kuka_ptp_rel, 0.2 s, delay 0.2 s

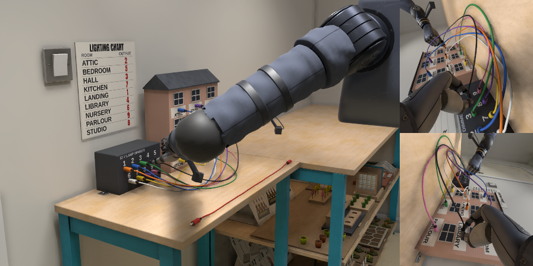R joints 89 53 -128 88 -112 -27 135, 649 -225 899, 88 13 -46, -4 98 21, 0, tips 15 36 124, 16 58 126, 7 44 66, -10 41 59, -21 41 53. L joints 47 46 -73 97 8 -17 -17, 630 139 856, 88 7 -47, -8 100 0, 0, tips 15 -36 124, 16 -59 126, 6 -44 67, -10 -41 59, -21 -40 53. Torso joints 696. Base. Camera -183 1057 1199, 57 -79 -21, -81 -58 -1

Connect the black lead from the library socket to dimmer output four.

R: PTP_REL {A1 0.06, A2 -0.12, A3 -0.04, A4 -0.12, A5 0.01, A6 0.00, A7 0.11}
R: GRIP(0.0)
L: PTP_REL {A1 0.24, A2 -0.10, A3 -0.16, A4 -0.17, A5 0.17, A6 0.03, A7 -0.03}
L: GRIP(0.0)
